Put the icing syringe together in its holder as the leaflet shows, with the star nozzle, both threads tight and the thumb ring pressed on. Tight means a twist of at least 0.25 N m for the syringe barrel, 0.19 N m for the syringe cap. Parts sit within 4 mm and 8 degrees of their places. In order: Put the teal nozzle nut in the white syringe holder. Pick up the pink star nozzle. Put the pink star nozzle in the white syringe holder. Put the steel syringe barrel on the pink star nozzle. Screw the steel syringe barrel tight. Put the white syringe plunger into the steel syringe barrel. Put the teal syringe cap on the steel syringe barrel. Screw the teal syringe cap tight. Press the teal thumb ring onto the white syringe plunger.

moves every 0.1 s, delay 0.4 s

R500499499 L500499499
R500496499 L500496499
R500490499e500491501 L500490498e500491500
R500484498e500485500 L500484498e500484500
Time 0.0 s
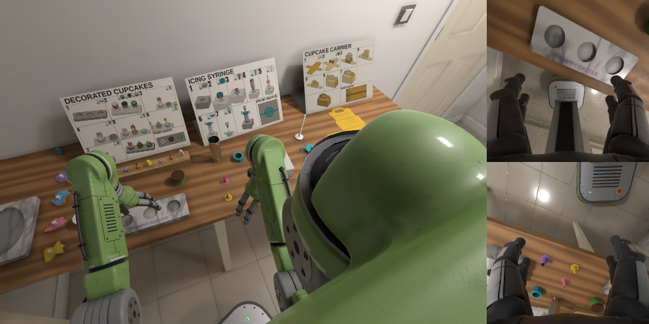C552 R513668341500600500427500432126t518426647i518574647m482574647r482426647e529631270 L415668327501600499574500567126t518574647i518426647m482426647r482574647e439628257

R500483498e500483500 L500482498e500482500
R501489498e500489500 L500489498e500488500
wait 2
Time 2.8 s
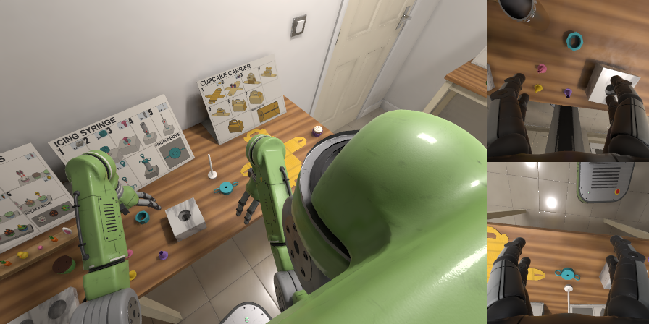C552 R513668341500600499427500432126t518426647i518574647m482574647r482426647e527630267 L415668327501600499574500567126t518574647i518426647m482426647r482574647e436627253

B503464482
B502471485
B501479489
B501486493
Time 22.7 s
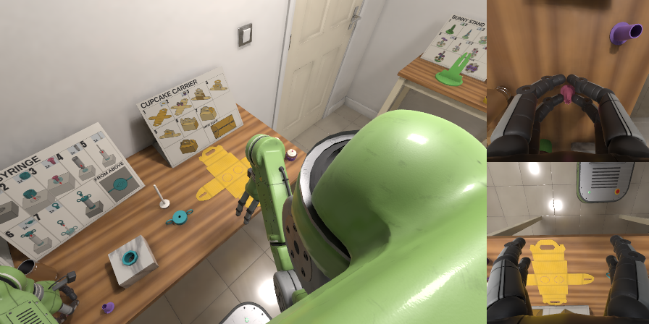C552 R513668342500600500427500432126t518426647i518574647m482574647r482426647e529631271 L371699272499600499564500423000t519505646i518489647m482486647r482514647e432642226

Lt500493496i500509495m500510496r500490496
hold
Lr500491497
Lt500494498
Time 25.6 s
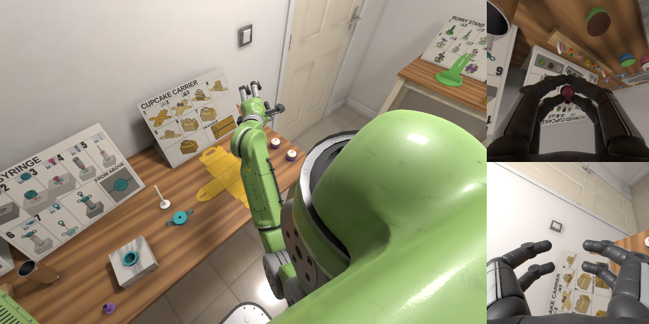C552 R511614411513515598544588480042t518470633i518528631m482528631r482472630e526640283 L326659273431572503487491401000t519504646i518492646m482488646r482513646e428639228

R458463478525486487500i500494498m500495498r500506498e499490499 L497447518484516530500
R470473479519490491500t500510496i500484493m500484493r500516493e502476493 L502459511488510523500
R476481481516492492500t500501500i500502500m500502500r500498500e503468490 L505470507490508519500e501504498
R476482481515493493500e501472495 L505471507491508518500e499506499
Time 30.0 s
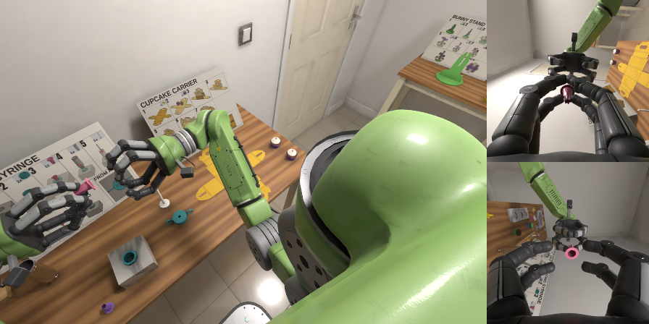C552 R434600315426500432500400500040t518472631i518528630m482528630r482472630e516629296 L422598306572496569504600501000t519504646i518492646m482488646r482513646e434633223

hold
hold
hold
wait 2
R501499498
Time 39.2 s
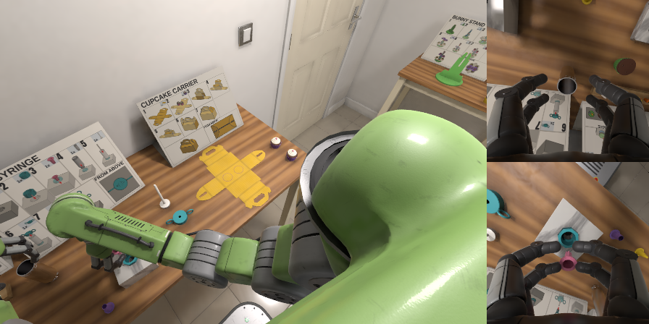C552 R410676305501600500477500403014t518484629i518514628m482519630r482482631e484627286 L351662289499600501438500421063t519540647i518460646m482460647r482540647e411613243

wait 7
R506505499
R511511497
R514517496
R513517497
R509516498
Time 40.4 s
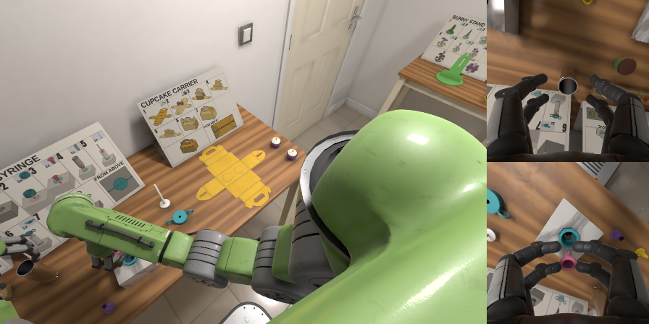C552 R411676305501600500477500403014t518484629i518514628m482519630r482482631e484627286 L351662289499600501439500421063t519540647i518460646m482460647r482540647e411614243

R504512498
R502511498
R501509499
R502506500
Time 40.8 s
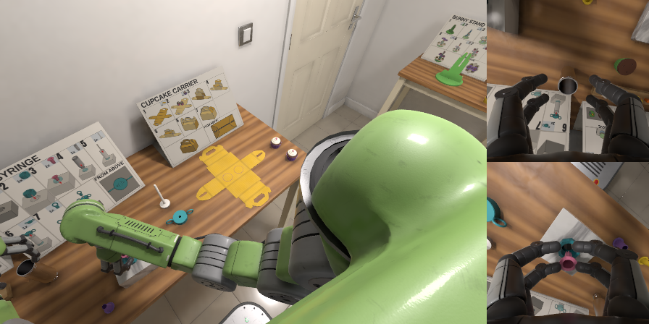C552 R415683304501600500477500403014t518484629i518514628m482519630r482482631e489630285 L351662289499600501439500421063t519540647i518460646m482460647r482540647e411614243

hold
hold
hold
Rt500497501i500503501m500498499r500501499
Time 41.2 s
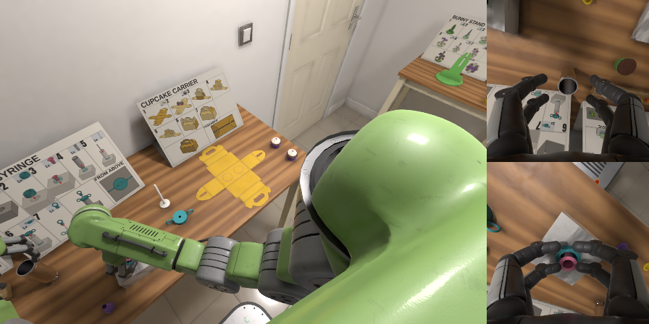C552 R416688303501600500477500403014t518484629i518514628m482519630r482482631e490632284 L351662289499600501439500421063t519540647i518460646m482460647r482540647e411614243

Rt500493502i500509502m500504500r500496500
Rt500490502i500512502m500508500r500492500
Rm500509501r500491501
Rt500496500m500505500r500494500
Ri500503500m500502500
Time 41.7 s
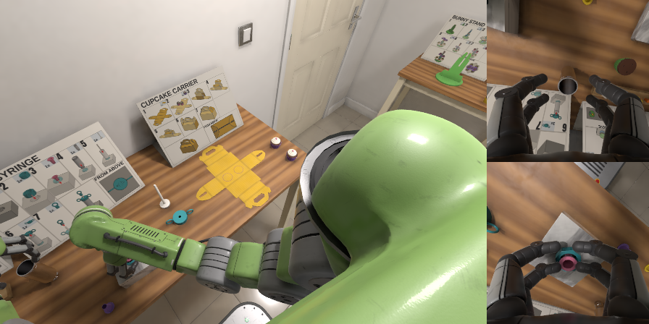C552 R416688303501600500477500403016t518483629i518514628m482519630r482482630e490632284 L351662289499600501439500421063t519540647i518460646m482460647r482540647e411614243

hold
hold
hold
R501499499
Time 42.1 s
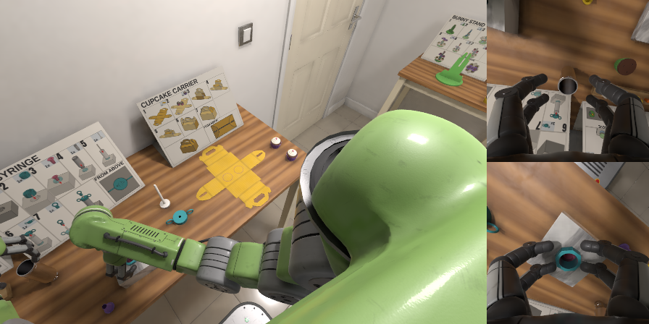C552 R416688303501600500477500403036t518473631i518526630m482527631r482474631e490632284 L351662289499600501439500421063t519540647i518460646m482460647r482540647e411614243

R501494500
R501489500
R501491500
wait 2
R502489500 L497505502
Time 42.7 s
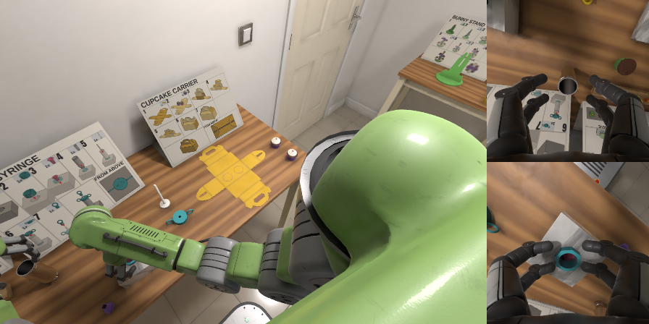C552 R416688303501600500477500403039t518473631i518527630m482527630r482473631e490632284 L351662289499600501439500421063t519540647i518460646m482460647r482540647e411614243

R503477500 L493511505
R502463501 L492514506
R501457506500501500500t500498500i500502500m500502500r500498500 L494512505
R505463525500506500500 L497506503
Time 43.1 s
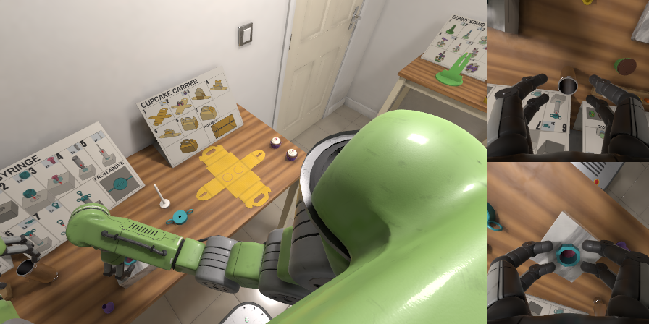C552 R415685303501600500477500403039t518473631i518527630m482527630r482473631e490631284 L351662289499600501439500421063t519540647i518460646m482460647r482540647e411614243

R511474545500511500500r500499500 L501501501
R514482556500513500500
R514484560500514500500e494491527 Le500499501
R515485561500514500500
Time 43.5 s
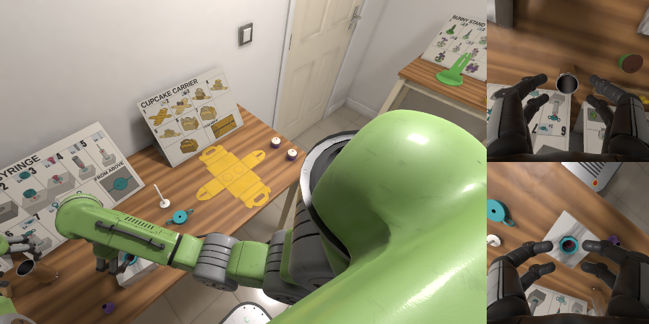C552 R416675304500600500477500403039t518473631i518527630m482527630r482473631e489627285 L348667291499600501439500421063t519540647i518460646m482460647r482540647e408613245

R515486560500514500500
R514488556501513500500
R513490550501512500500 L501499499
R510495538501509500500
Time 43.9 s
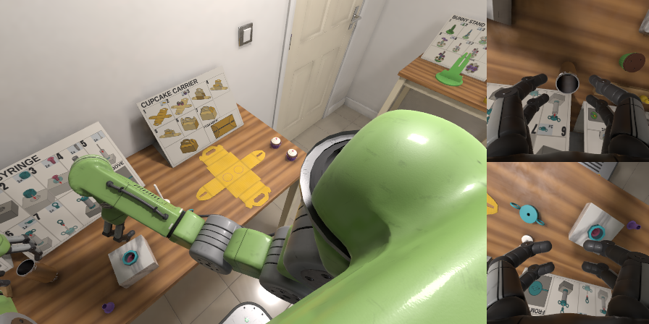C552 R420663325500600500460499408042t518471631i518529630m482529631r482471631e487622294 L347668292499600501439500421063t519540647i518460646m482460647r482540647e408613245

R508500525501506500500
R505501512501503500500
R502500504
hold
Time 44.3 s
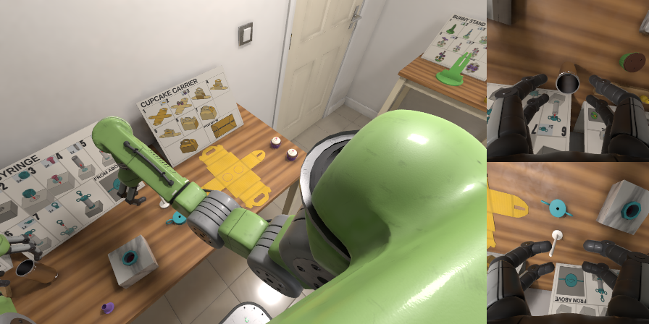C552 R425659349500600499443499418042t518471631i518529630m482529631r482471631e486617305 L347668292499600501439500421063t519540647i518460646m482460647r482540647e408613245

hold
hold
R502499499
L502503500t500499500i500501500m500501500r500499500
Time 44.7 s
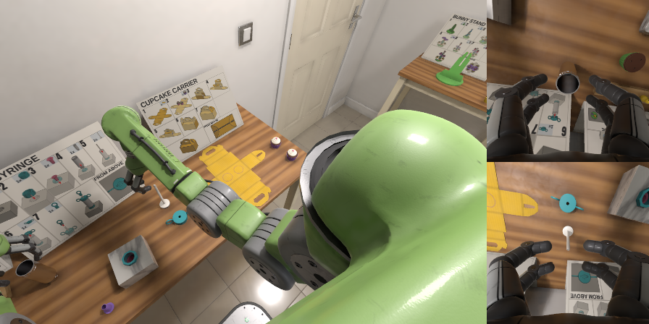C552 R427659356500600499439500421042t518471631i518529630m482529631r482471631e485616309 L347668292499600501439500421063t519540647i518460646m482460647r482540647e408613244

L502509500t500491499i500513498m500513498r500486498
L502515500t500498500i500502500m500502500r500498500
L502518500t500492499i500510499m500510499r500490499
L502518500t500501501i500497501m500497501r500504501
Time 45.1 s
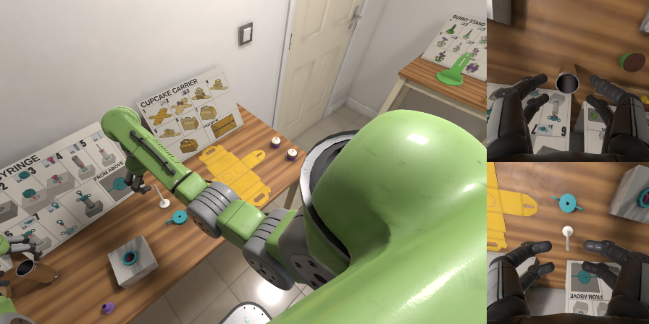C552 R427659356500600500439500421042t518471631i518529630m482529631r482471631e485616309 L347668292499600501439500421063t519540647i518460646m482460647r482540647e408613245

L502516499t500502500r500503500
L502511499
L502505499
Lt500493500i500506500m500507500r500493500
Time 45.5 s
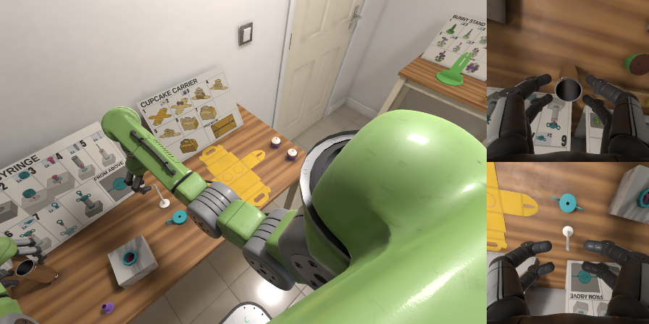C552 R427659356500600500439500421042t518471631i518529630m482529631r482471631e485616309 L347675292499600501439500421048t519533646i518469646m482469646r482531646e408614245

L501500499t500488500i500512500m500512500r500488500
Lt500488500i500512500m500512500r500488500
Lt500489500i500512500m500512500r500488500
Lt500492498i500511497m500512497r500489497
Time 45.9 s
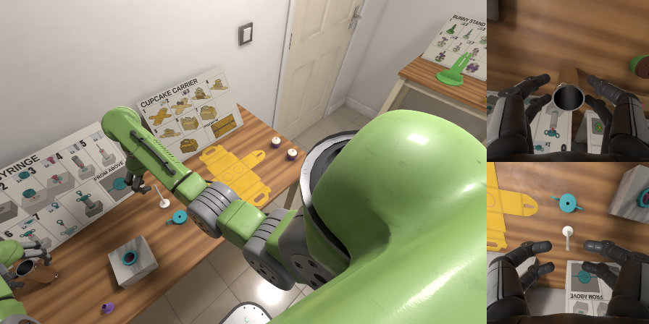C552 R427659356500600500439500421042t518471631i518529630m482529631r482471631e485616309 L348679292499600501439500421055t519536646i518465647m482465647r482535646e409616244

Lt500483493i500525489m500526488r500474489
Lt500474487i500538478m500539477r500461478
Li500536480m500537479
Lt499482492i500527488m500528487r500471486
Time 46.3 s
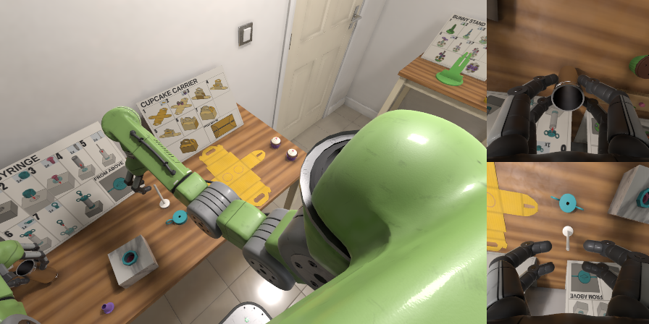C552 R427659356500600500439500421042t518471631i518529630m482529631r482471631e485616309 L347679292499600501438500421027t519521647i518478647m482478647r482522647e409616244

Lr500471486
Li500527487
L501498499
hold
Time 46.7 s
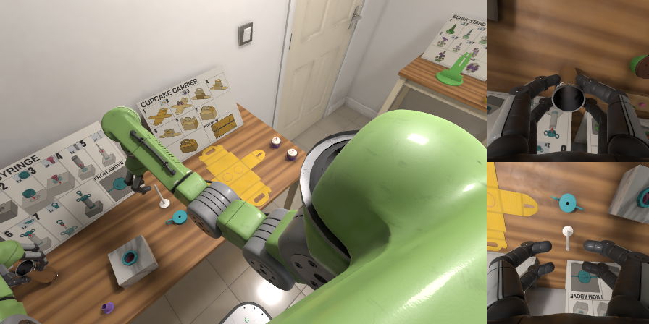C552 R427659356500600500439500421042t518471631i518529630m482529631r482471631e485616309 L347679292499600501439500421022t519519645i518481645m482481645r482520645e409616244

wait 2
L502488500
L502477500
L501464500t499480491i500529486m500530485r500469484
L503457499499499500500t499477489i500533483m500534482r500465481
L508453500500494500500t499474487i500537479m500538478r500461477
L516457501500486499500t499473486i500539477m500539477r500460476
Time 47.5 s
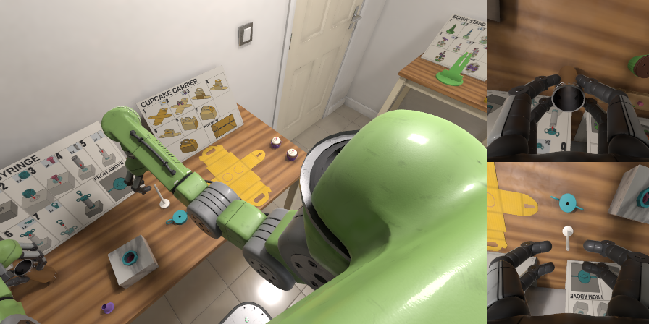C552 R427659356500600500439500421042t518471631i518529630m482529631r482471631e485616309 L347676292499600501438500421022t519519645i518481645m482481645r482520645e409616244

L527472503500473499500
L536487505499462499500
L542497505499456499500e525500497
L542498506500454499500e524502496
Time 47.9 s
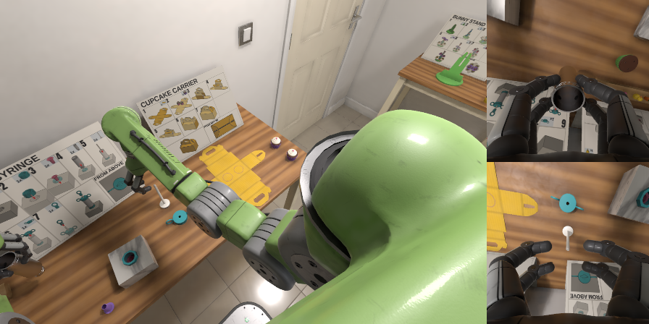C552 R427659356500600500439500421042t518471631i518529630m482529631r482471631e485616309 L349659292498600502443500418021t520518645i518481645m482482645r482519645e409611245

Re497502502 L543499506500455499500
L543499505500455499500
L543499505500455499500
L542499506500455499500
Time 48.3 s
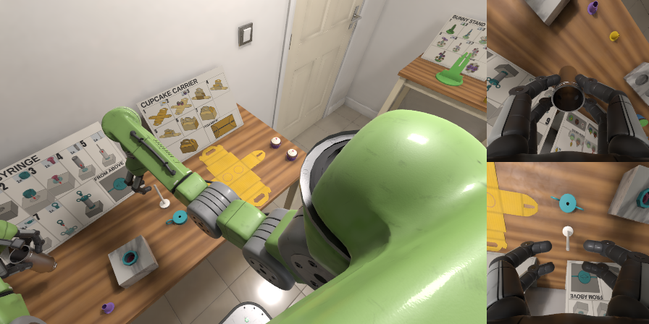C552 R427660356500600500439500421042t518471631i518529630m482529631r482471631e485617309 L363655294498600500494500400020t520518644i518482645m482482645r482519645e417609243

L541501505500455499500
L541501504500455499500
L543501504500455499500e519496493
L544502504499455499500e518503494
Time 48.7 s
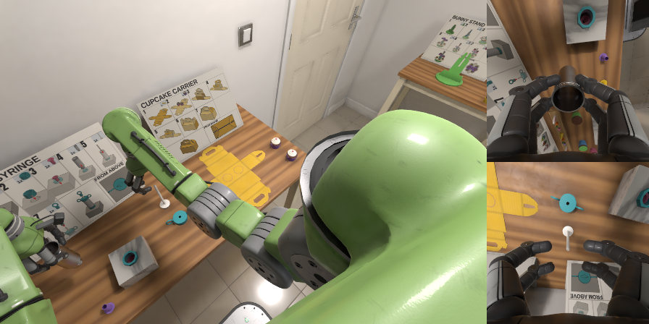C552 R427660356500600500439500421042t518471631i518529630m482529631r482471631e485617309 L380654297498600500555501416020t520518644i518482645m482482645r482519645e428609240

L540504504500459499500e515506495
L535507503500464500500e513508495
L526507502500473500500e509506497
L517506501500482499500t498474486i501539477m501539477r501460476e505503499
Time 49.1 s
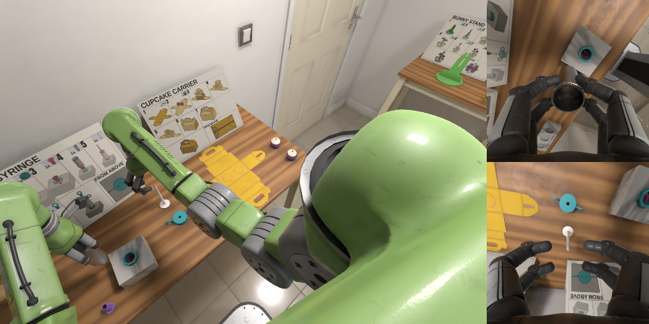C552 R427660356500600500439500421042t518471631i518529630m482529631r482471631e485617309 L397655300499600499594501467020t520518644i518482645m482482645r482519645e438607236

L508503501500491499500
Li501539477m501539477r501460476
Li501539477m501539477r501460476
Li501539477m501539477r501460476
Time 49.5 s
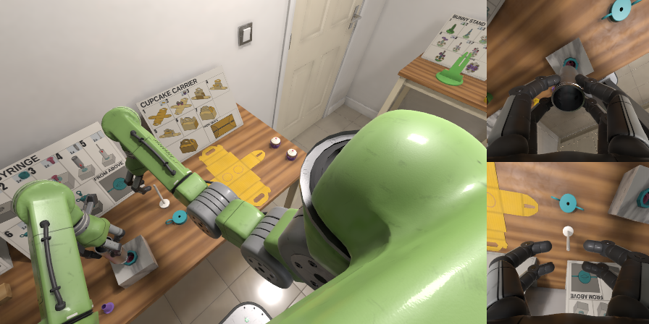C552 R427659356500600500439500421042t518471631i518529630m482529631r482471631e484617309 L409657301499600498600501510020t520518644i518482645m482482645r482519645e443609233

Li501539477m501539477r501460476
Li501539477m501539477r501460476
Li502539477m502539477r502460476
Li502539477m502539477r502460476
L501499499i502539477m502539477r502460476
Li502539477m502539477r502460476
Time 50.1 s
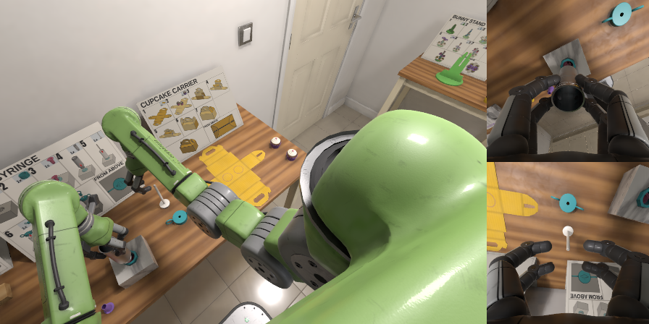C552 R427659356500600500439500421042t518471631i518529630m482529631r482471631e485617309 L411658302500600498598500517020t520518644i518481645m482482645r482519645e444609233

Li502539477m502539477r502460475
L500500499i502539477m502539477r502460475
Li502539477m502539477r502460475
Li502539477m502539477r502460476
Li502539477m502539477r502460476
Li502539477m502539477r502460476
L501500501i502539477m502539477r502460476
L500503504i502539477m502539477r502460476
L500505506i502539477m502539477r502460476
L500507504i502539477m502539477r502460475
L501507501i502539477m502539477r502460475
